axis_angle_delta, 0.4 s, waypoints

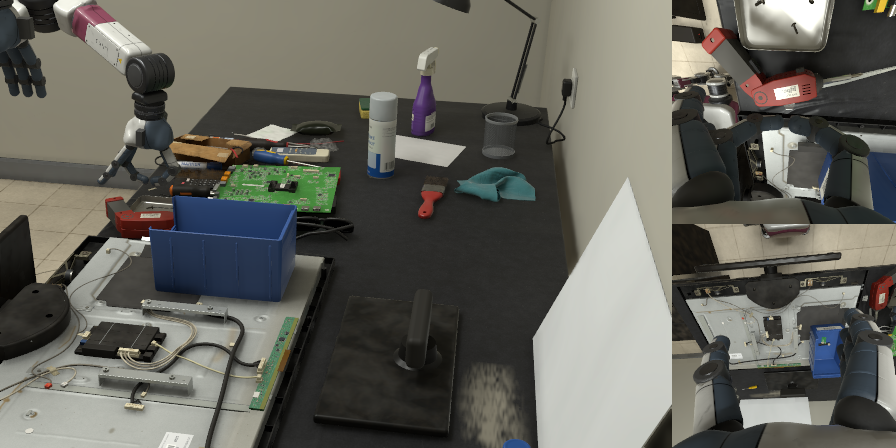R 490 -37 1207, 0 0 -100, 0 100 0, 126, tips 0 -75 145, 23 74 147, 0 74 147, -23 74 147. L 561 356 913, -8 -1 -100, 100 -5 -8, 4, tips 0 14 128, 23 -89 139, 0 -8 130, -23 -91 139. Camera 1207 -1346 1669, -14 89 -43, 99 16 2

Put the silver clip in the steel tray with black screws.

right position: 0.0 -0.2 0.0; rotation: 0.92 0.33 0.20 0.1; thumb: 0.0 0.0 0.0; middle: 0.0 0.0 0.0; ring: 0.0 0.0 0.0
left position: 0.1 -1.5 0.3; rotation: 0.02 -0.04 1.00 4.6; gripper: 0.0; thumb: 0.0 -0.8 0.1; index: 0.0 -1.3 -1.0; middle: 0.0 0.4 0.1; ring: 0.0 -1.2 -0.9
